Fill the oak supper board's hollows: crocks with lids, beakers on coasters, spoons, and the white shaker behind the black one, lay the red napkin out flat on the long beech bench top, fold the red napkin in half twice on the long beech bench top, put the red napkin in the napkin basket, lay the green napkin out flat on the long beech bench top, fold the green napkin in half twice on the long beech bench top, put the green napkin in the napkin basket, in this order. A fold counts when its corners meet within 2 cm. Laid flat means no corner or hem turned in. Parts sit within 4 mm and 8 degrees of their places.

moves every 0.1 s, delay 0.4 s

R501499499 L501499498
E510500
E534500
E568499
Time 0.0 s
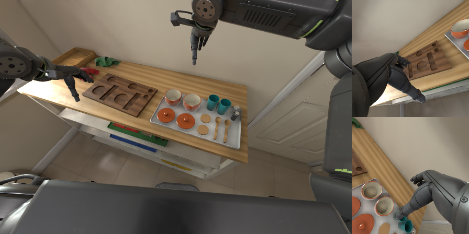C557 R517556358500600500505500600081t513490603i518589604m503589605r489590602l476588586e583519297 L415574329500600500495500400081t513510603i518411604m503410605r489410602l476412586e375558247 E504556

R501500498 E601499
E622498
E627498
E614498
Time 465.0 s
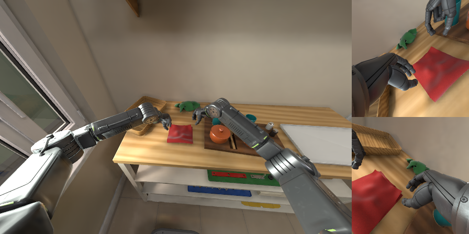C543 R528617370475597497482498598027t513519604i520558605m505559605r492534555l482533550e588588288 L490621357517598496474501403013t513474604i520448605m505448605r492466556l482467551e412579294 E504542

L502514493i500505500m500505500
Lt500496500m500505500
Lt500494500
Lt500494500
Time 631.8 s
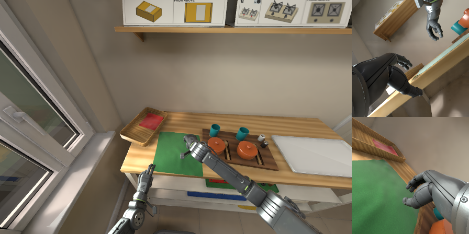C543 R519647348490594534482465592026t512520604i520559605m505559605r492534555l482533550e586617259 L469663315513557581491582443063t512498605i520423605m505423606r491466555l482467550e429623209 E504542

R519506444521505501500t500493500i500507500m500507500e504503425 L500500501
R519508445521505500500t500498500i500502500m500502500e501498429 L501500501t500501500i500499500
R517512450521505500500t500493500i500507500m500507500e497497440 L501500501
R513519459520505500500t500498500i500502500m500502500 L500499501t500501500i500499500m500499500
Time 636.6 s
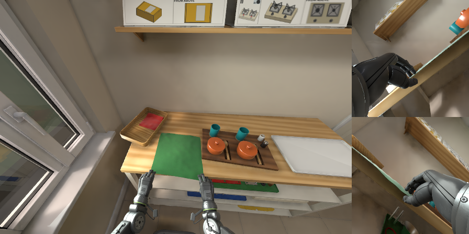C543 R534665310495557582496418557008t513528604i520548605m506549605r492534556l482533550e587623218 L470665313512557581491582443007t513471605i520452606m505450606r492466555l482467550e429623208 E504542

Rt500505500i499495499m499494499 Lt500493499i499505498m500506499
Rt499506500i499495499m499498499 Li499502499m500502499
Rt499507499 Lt501489496i498504499m499504498r500500499l500500499
Rt500509499 Lt502481493i497508497m499508496r500500497l501500498
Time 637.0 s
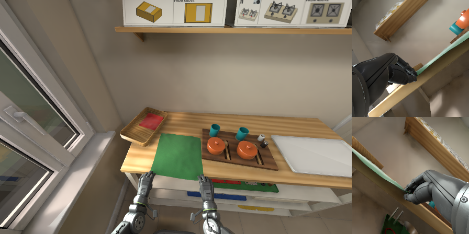C543 R534665310495557582496418557000t513532605i521543606m506545606r492534556l482533550e588623218 L470665313512557581491582443000t512465605i521459605m505457606r492466555l482467550e429623208 E504542

Rt501509497i498496498m499493497r500500499 L500499500t502480492i496510496m499510495
Rt502515494i497493497m499489495r500500497l500500498 Li496510496r500500498l501500498
Rt503521492i495489496m499485494 Lr500500498l500500498
Rl500500498 Lt502481492r500500498l500500498
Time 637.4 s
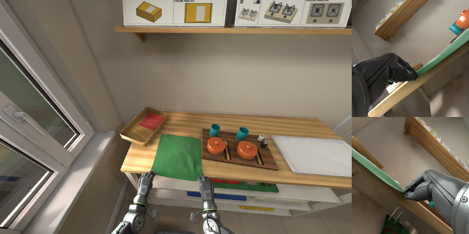C543 R534665310495557582496418557000t512534606i521541605m506546607r492534556l482533550e588623218 L470665313512557581491582443000t513462605i521459605m505458606r492466554l482467549e429623208 E504542

Rr500500498l500500498 Li497510496r500500498l500500498
Rt504522492r500500498 Lr500500498l500500498
Ri499490496r500500498l501501498 Lr500500498
Rr500500498 Lm498509495r500499498l500499498
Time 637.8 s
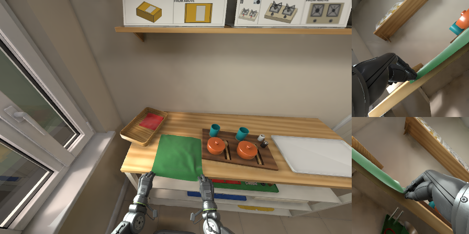C543 R534665310495557582496418557000t510534606i518540605m503544607r492534553l482533548e588623218 L470665313512557581491582443000t513462605i520460605m506459606r492466552l482467547e429623208 E504542

Rr500500498l500500498 Lr500499498
Rr500500498l500500498
Rr500501498 Lt501481492r500499499l500499499
hold
Rr500501499l500501499 Lr500499499
hold
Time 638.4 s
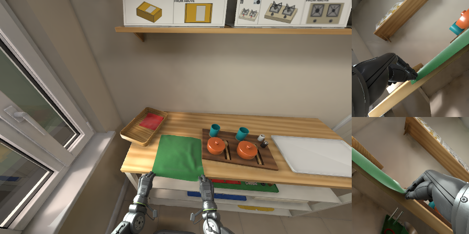C543 R534664310495557582496418557000t510534606i517541605m502544607r492534549l482534544e588623218 L470665313512557581491582443000t513462605i521460605m507459605r492465548l482466544e429623208 E504542

Rr500501499
hold
hold
Rr499501499
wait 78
L500502497
L500504495500501501500t501484494i496507497m498508496r500500501l500500501
L500504494t500496498i499501499m499500498r500501503l500501503
L500503495t499499499i499500500m499501499r500502507l501502506
L501502499500500500500t499506499i500494500m499495499r500501504l500501503
L502502502t500502499i500498500m499499500l500500502
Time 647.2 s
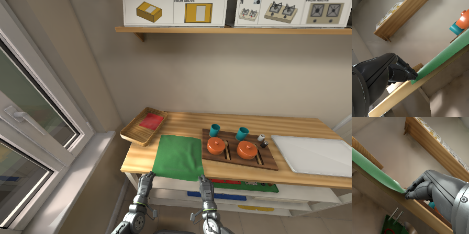C543 R534664310495557582496418557000t510534606i517541605m502544607r491536547l482535543e588623218 L470665312512557581491582443000t513462605i521460605m507459605r492464547l482465543e429623208 E504542

L503504506t500507500i501491501m500493500r500500502l500500501
L503507507t500511500i500489500m500489500l500501502
L502509506t500515500i500488499m500484500r500500503l500500502
L502509504t500517500i499484500m500482501e499503510
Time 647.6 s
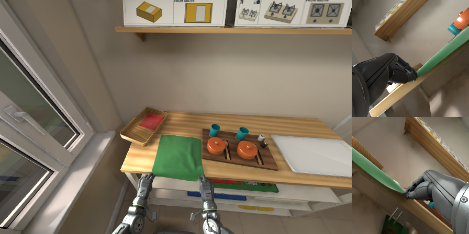C543 R534664310495557582496418557000t510534606i517541605m502544607r491536547l482535543e588623218 L470666311513557581490582444000t513465605i520456605m506456605r492466553l482467547e429622208 E504542

L501508504t500516500i499478500m500477502
L501507506i499477500m500477502
L501505507i499478499m500478501
L500503508t500497500i500484501m500485503
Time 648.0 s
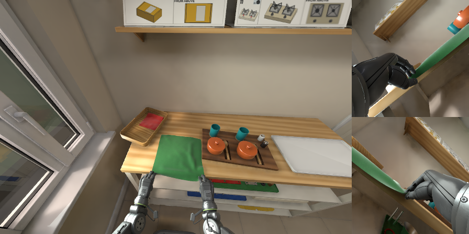C543 R534664310495557582496418557000t510534606i517541605m502544607r491536547l482535543e588623219 L471668313513557581491582444018t513478604i520447604m505447603r492466555l482467550e429623211 E504542

L499501508t500501500i500481500m500482503
L499502505t500500499i501492500m500496501
L498500497t500501500i501506501m500507500
L498499494t500499500i501506501m500502500
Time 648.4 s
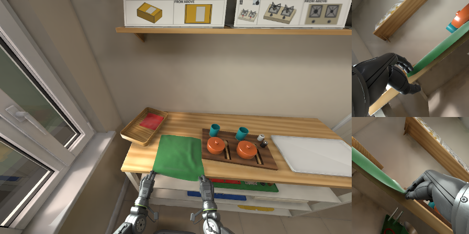C543 R534665310495557582496418557000t510534606i517541605m502543607r491536547l482535543e588623220 L471670312513557581491582444043t513490604i518436604m505433602r492466556l482467550e429624213 E504542

L499499495i500507501m500504500
L499499496t500498500i500505500m500505500
L499499497t500499500m500505500
Li500504500m500505500
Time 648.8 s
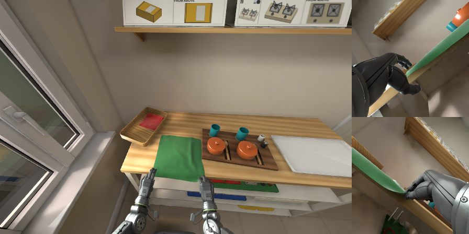C543 R534665309495557582496418557000t510534606i517540605m502542606r491536547l482535543e588623218 L470670312513557581491582444052t513490604i520425605m505426605r492466556l482467550e428623211 E504542

L499499499t500497500i500501500m500501500r500500499
Lt500491499i500504499m500504499r500500498l500500499
L500500500t500499500i500501500m500501500r500501500l501500500
Lt500503500m500502500r500500501
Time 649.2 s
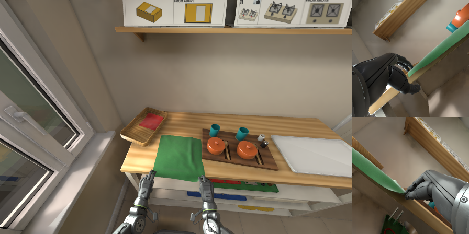C543 R534665309495557582496418557000t510534606i517540605m502542606r491536547l482535543e588623218 L470669311513557581491582444045t513488604i520431605m505430605r492466556l482467550e428623210 E504542

Ll500500501
hold
hold
hold
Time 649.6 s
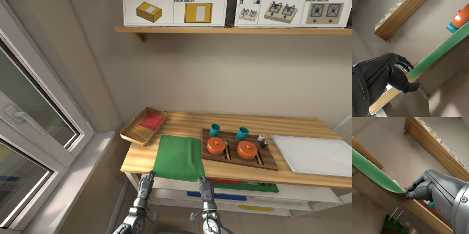C543 R534665309495557582496418557000t510534606i517540605m502542606r491536547l482535543e588623218 L470669311513557581491582444039t513484604i520433605m505433605r492466555l482467550e428623210 E504542

hold
L500501501m501500500
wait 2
Lm500501500
hold
Li500501500
hold
L501499502
L501496502m500502500
L503494503
L506493504m500501500
L509495506m500499500
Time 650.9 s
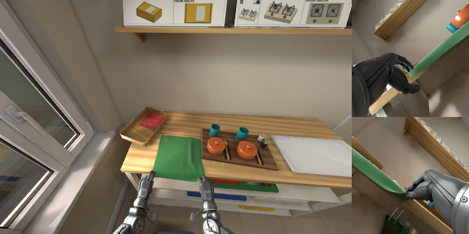C543 R534665310495557582496418557000t510534606i517540605m502543606r491536547l482535543e588623218 L470669311513557581491582444043t513488604i520433605m506433605r492466556l482467550e428623210 E504542

L510498507
L508502507
L505505505
L502506503
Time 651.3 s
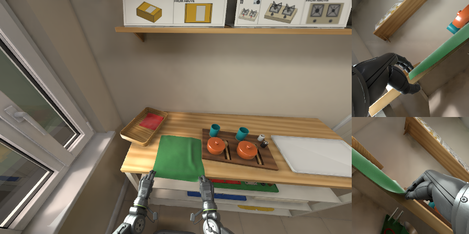C543 R534665309495557582496418557000t510534606i517540605m502542606r491536547l482535543e588623218 L471668312513557581490582443042t513488604i520434605m506434605r492466556l482467550e429623210 E504542

L501506502
hold
L500503499
hold
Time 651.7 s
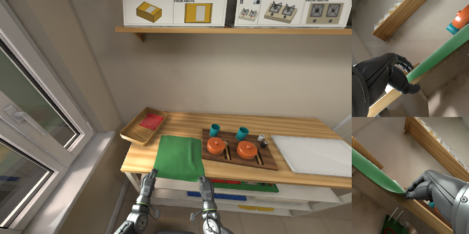C543 R534665309495557582496418557000t510534606i517540605m502542606r491536547l482535543e588623218 L473668313512557581491582444042t513488604i520434605m506433605r492466556l482467550e431624212 E504542

L499502498
L498501497
L497501496m499502500
L497501496t500498500i500501500
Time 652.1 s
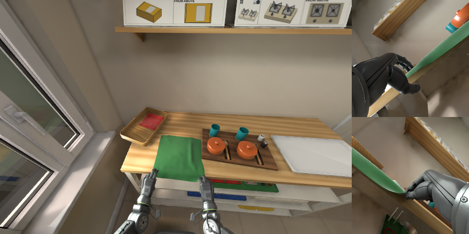C543 R534665310495557582496418557000t510534606i517540605m502543606r491536547l482535543e588623218 L473669314513557581491582444043t513488604i520432606m506432605r492466556l482467550e431624212 E504542

L497500496t500493499i500504499m500504499r500500498l500500499
L497500497t500499501i500501500m500501500r500500499
L498500498t500495500i500504500m500504499
Lt500503500i500502500m500502500r500500501
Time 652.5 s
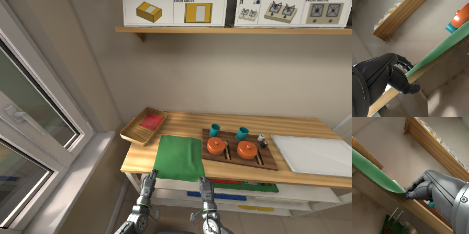C543 R534665309495557582496418557000t510534606i517540605m502543606r491536547l482535543e588623218 L472670312513557581491582444044t513488604i520432606m505432606r492466556l482467550e430624211 E504542

Lt500503500i500503500l500500501
Lm500502500
hold
Li499503500m500503500
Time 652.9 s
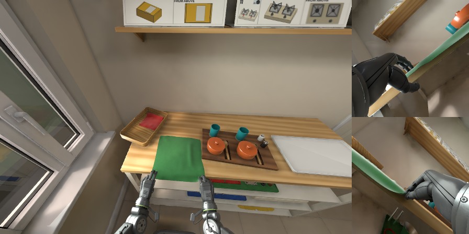C543 R534665310495557582496418557000t510534606i517540605m502543606r491536547l482535543e588623218 L472669311513557581491582444038t513484604i520432605m505433605r492466555l482467550e429623211 E504542

L500500501499499499500t500497500i500506500m500505500
L500499501t500495500i499503500m500503500r500500499l500500499
L499497502t500498500i500502500r499500500
L499497502t500496500i500506500m500506500
L499495503t500496500i500512500m500511500l501500500
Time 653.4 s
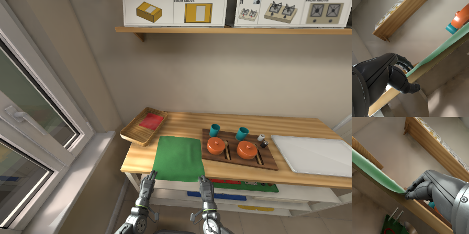C543 R534665310495557582496418557000t510534606i517540605m502543606r491536547l482535543e588623218 L472669311513557581491582444041t512487604i520433606m506433606r492466556l482467550e429623210 E504542

L500495503t500496500i500507500m500506500
L500495503t500492500i499508499m499507499r501500500
L500496503t500496500i499508499m499507499
L500496503t500492500i500507500
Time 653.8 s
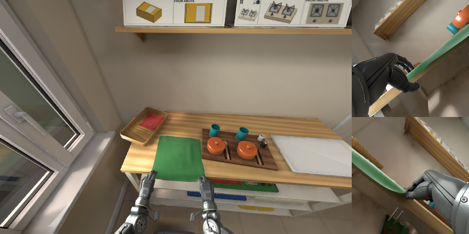C543 R534665310495557582496418557000t510534606i517540605m502542606r491536547l482535543e588623218 L471668312512558581492582443031t513482605i521438606m506438606r491466555l482467550e430623210 E504542

L500496503t500496500i500506500m500506500
L500496502t500495500i500506500m500506500
L500496502t500495500i500507500m500506500
Lt500494499i500507499m500507499
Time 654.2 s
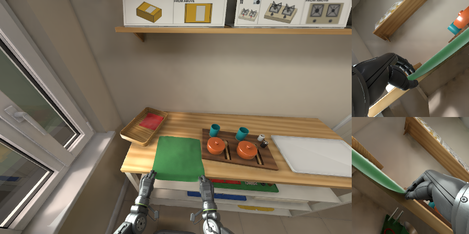C543 R534665310495557582496418557000t510534606i517540605m502543606r491536547l482535543e588623218 L471667312512558581492582443017t513476605i520447606m505445606r492466556l483467550e430623209 E504542

Lt500493500i500508499m500508499
Lt500493499i499509498m500508499
Lt501498499i498504499m500507499
Lt502491498i497508498m500504498
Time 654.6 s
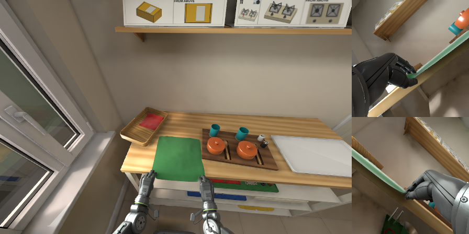C543 R534665310495557582496418557000t510534606i517540605m502543606r491536547l482535543e588623218 L471665313512558581492582443009t512472605i521452607m505450607r492466556l483467550e430623209 E504542

Lt503483496i496510497m499507496r500500499l500500499
Lt504477493i496512496m499509495r500500497l500500498
Lt505476492i496514495m499508496
Ll500500498
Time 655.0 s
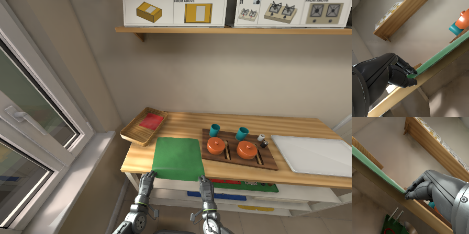C543 R534665310495557582496418557000t510534606i517540605m502543606r491536547l482535543e588623219 L471665313512557581492582443008t510474606i521454607m506453607r492466556l483467550e430623209 E504542

Lr500500498l500500498
Lt503481492m499507496r499500498
L500500501r499500498l500500498e505501497
Lr500500498e516501491
Lr500500498l500499498e527502486
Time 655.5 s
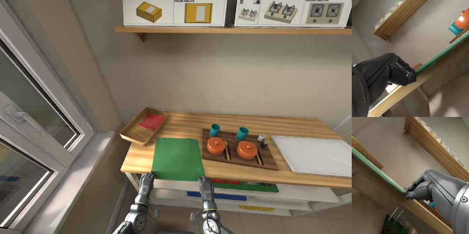C543 R534665309495557582496418557000t510534606i517540605m502543606r491536547l482535543e588623218 L471665313512558581492582443000t512467605i521460605m505457605r492466552l482467547e430623209 E504542

L500500501r500499498e533501484
Lt503482493r500499498l500499498e535501485
Le535500487
Lr500499499l500499499e534499489
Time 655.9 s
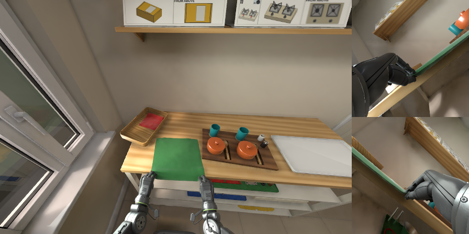C543 R534664309495557582496418557000t510534606i517540605m502543606r491536547l482535543e588623218 L471665313513557581492582443000t512466605i521460605m505457604r492466550l482466545e434623207 E504542

R501500503498500500500 L500498501498500500500e527498492
R501496505496500500500 L500494502497501500500r500499499e515498493
R501489508494501500500 L500487504495502501500
R501481511491501500500 L499479507492503502500
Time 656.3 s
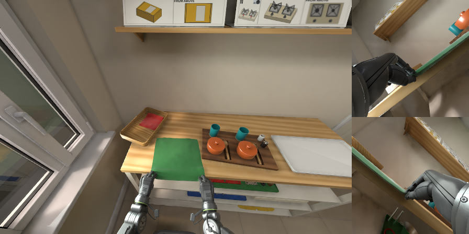C543 R534664310495557582496418557000t510534606i517540605m502543606r491536547l482535543e588623218 L471665313513557581492582443000t512466605i521460605m505457604r492465548l482465543e444624203 E504542

R500476514489501500500 L500475511490504503500
R500475515486500500500 L500474513488504503500
R500476517485499500500 L500476516486505503500
R499477520484498500500 L499478518485505504500
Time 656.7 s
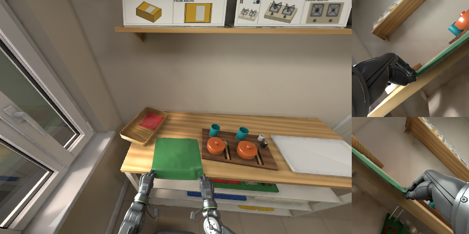C543 R534662311496562579497421562000t510534606i517540605m502542607r491536547l482535543e588622217 L471662314513561578490579439000t512466605i521460605m505457604r492464547l482465543e447623200 E504542

R499478522484498500500 L499479521484505504500
R498479524483498499500 L499480522484505504500
R498482525483498499500 L500482524484505504500e476508538
R498484526482498499500 L500483525484504505500e473508545
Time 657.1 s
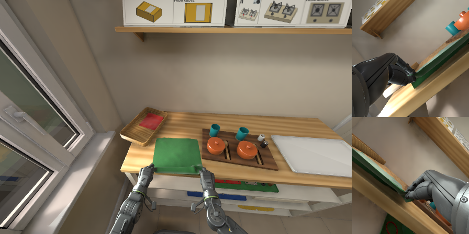C543 R534655316496573568497432573000t510534606i517540605m502542607r491536547l482535543e588622217 L471655318515572567485569429000t512466605i521460605m505457604r492464547l482465543e443623203 E504542

R499486528482498499500 L500485527484503505500e475507550
R499487530482498499500 L499486528484502505500
R500489531482498499500 L499488529483501505500
R500491531483498499500 L499490530483501505500
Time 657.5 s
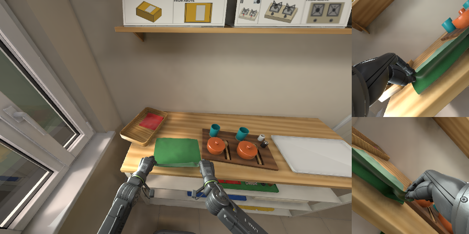C543 R534650324496584554495446584000t510534606i517540605m502542607r491536547l482535543e591622227 L471649325515583553478555419000t512466605i521460605m505457604r492464547l482465543e436626213 E504542

R500493531483498499500 L500492531483501505500
R499495532484499499500 L501494533484500505500
R500498532484499499500 L501497534485498505500
R501500533485499499500 L501499534485497505500
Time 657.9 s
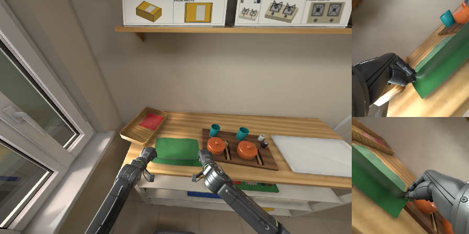C543 R533647333497593537493463593000t510535606i517541605m502542607r491536547l482535543e591620242 L471646334511592537475539411000t512466605i521460605m505457605r492464547l482465543e432628229 E504542

R501503533486498499500 L501502534486496505500
R501505534487498499500 L501504534487496504500
R500508534489498499500 L501507533488496503500e506485547
R501511533490499499500 L500510532490497503500e503484544
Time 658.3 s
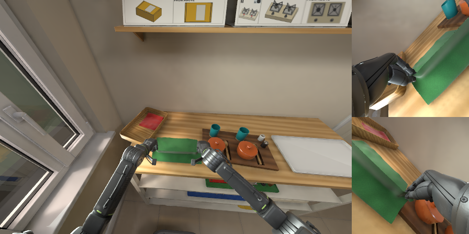C543 R533646342498598520491480598000t510535606i517541605m502542607r491536547l482535543e588617256 L471646344506598521474521406000t512465605i521460605m505457605r492464547l482465543e434627246 E504542

R500514531491499499500 L500513531491496502500e505483540
R500516530491499499500 L500516530491496502500e508483538
R500517528491499499500 L500517528491496502500e506481537
R500517525492500499500 L499518526492496502500e506481535
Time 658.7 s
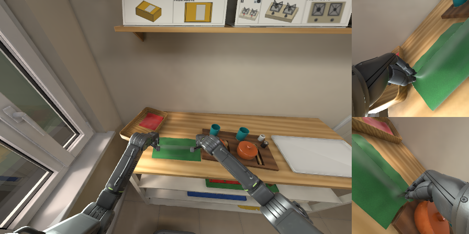C543 R533649353499600507489493599000t510535606i517541605m502542607r491536547l482535543e583614267 L471648354502600507478507403000t512465605i521460605m505457605r492464547l482465543e437624261 E504542

R500516520493500499500 L499517522493496502500e506483530
R499515515495500499500 L498514516494497501500e505485523
R500511509497500499500 L499509510496498501500e504489516
L499505504e502493509
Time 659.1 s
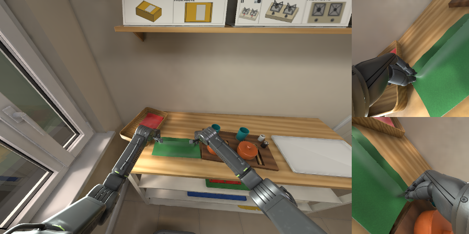C543 R533654361500600496488504599000t510535606i517541605m502542607r491536547l482535543e576610276 L471654363500600496482496402000t512465605i521460605m505457605r492464547l482465543e438618272 E504542

R500502501499500500500
hold
hold
hold
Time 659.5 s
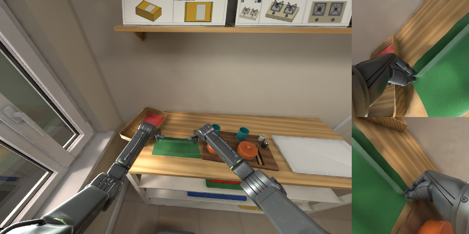C543 R533658365501600491488509599000t510535606i517541605m502542607r491536547l482535543e572607280 L470657367499600491484491402000t512465605i521460605m505457605r492464547l482465543e439614278 E504542

hold
hold
hold
L499498498
hold
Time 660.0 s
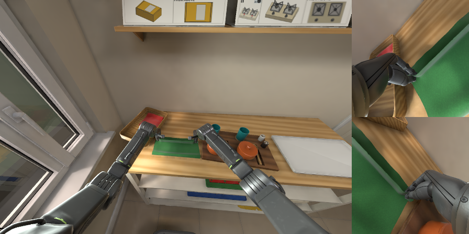C543 R533659366501600491488509599000t510535606i517541605m502542607r491536547l482535543e571607280 L470658367499600491485491402000t512465605i521460605m505457605r492464547l482465543e439614278 E504542

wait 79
R501501498499500499500 L501502501498500500500
R501503499497500499500 L501504503497500501500e502492511
R500504499495500499500 L501506505495500501500e502488515
R500504500494500499500 L500507506495500501500e502486517
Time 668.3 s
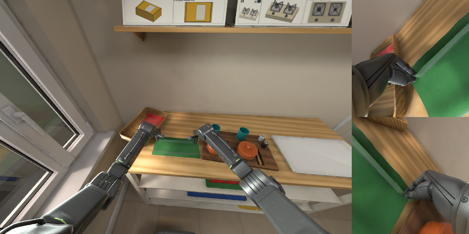C543 R533659366501600491488509599000t510535606i517541605m502542607r491536547l482535543e571607280 L470657367499600491485491402000t512465605i521460605m505457605r492464547l482465543e439614278 E504542

R500504500 L499507505495500501500
R500503500496499499500 L499505504496500501500
R500502500
L500501500
